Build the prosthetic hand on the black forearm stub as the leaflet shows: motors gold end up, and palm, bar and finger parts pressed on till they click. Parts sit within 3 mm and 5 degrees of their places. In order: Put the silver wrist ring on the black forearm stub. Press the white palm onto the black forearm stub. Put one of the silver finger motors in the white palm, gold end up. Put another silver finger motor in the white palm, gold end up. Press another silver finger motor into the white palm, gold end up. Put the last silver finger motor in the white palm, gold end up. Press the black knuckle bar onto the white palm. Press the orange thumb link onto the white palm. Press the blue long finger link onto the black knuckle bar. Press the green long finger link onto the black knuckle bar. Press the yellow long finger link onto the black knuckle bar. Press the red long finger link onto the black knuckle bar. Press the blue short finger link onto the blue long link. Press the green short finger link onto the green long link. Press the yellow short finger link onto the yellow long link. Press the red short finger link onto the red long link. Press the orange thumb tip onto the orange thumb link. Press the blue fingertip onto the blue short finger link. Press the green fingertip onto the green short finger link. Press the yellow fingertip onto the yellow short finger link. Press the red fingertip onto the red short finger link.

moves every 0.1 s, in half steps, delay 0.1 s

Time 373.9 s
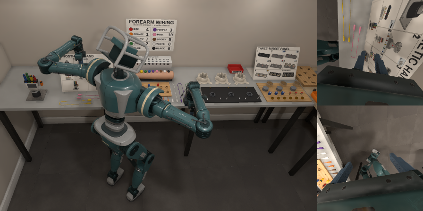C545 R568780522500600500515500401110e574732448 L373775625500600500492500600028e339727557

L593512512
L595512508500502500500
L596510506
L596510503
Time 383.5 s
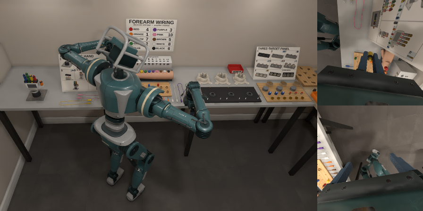C545 R568780522500600501515500401110e574732448 L424775627501600500496500600016e355731606

L405486498e452494412
L408486498
L407486499
L404484497e474502419
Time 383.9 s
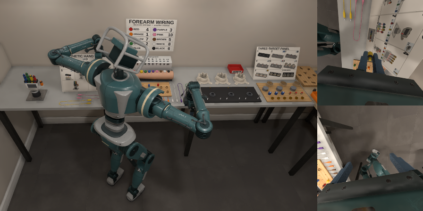C545 R568780522500600500515500401110e574733448 L404772627501600500496500600016e344729586

L405488492
L405492489e486482418
L404494488
L405490487
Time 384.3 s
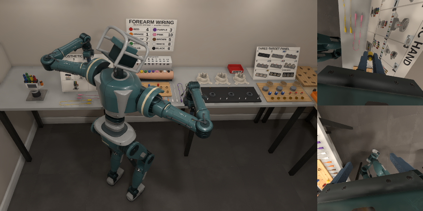C545 R567780522500600500515500401110e574732448 L383769626501600500496500600016e340728568

L404494482500498500500
L401496480
L401498477500498503500
L405498475500498503500e505504451
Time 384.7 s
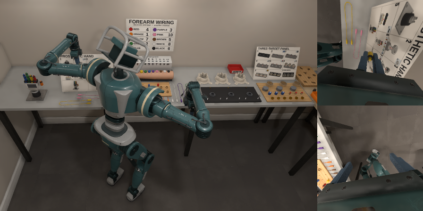C545 R568780522500600501515500401110e574732448 L363768622501600500495500600016e339727553

L408500473
L410500474500498500500
L408500475
L407500477499496501500e504504479
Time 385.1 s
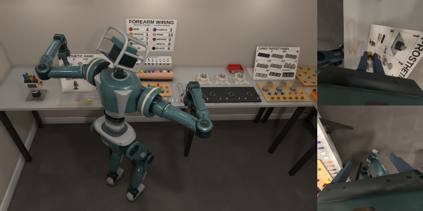C545 R568780522500600501515500401110e574732448 L343768616501600500494500600016e340727543

L407502474
L407502471
L404502471
L401502474501498501500
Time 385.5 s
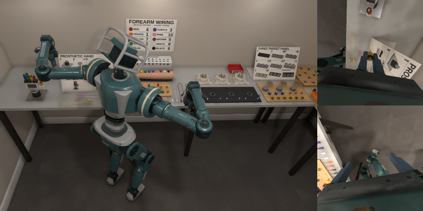C545 R568780522500600501515500401110e574732448 L323768611501600499493501600016e341727540

L404502474e497500508
L408502475
L408504475
L407506474
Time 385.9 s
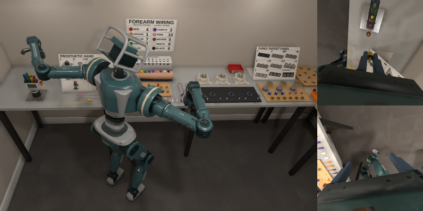C545 R568780522500600500515500401110e574731448 L302769605501600500492500600016e341727541

L414504475
L425502481
L442502487
L458500491
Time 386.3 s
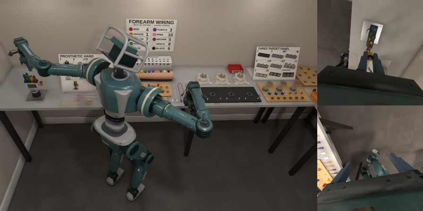C545 R568780522500600501515500401110e574731448 L285770600501600500492500600016e340725549

L476500496
hold
hold
hold
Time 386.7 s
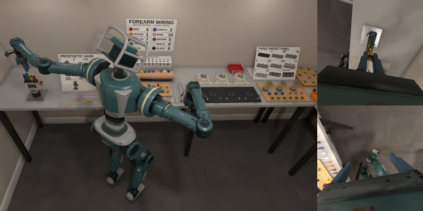C545 R568780522500600501515500401110e574731448 L280770599500600500492500600016e339724553

hold
L500504503
L501508504
L501516504e497514503
L500520503
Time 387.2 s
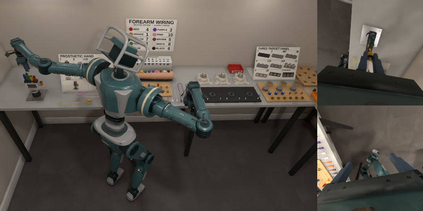C545 R568780522500600500515500401110e574731448 L281771600500600500492500600016e339725554

L499522501
L500520500
L501516501
L500512500
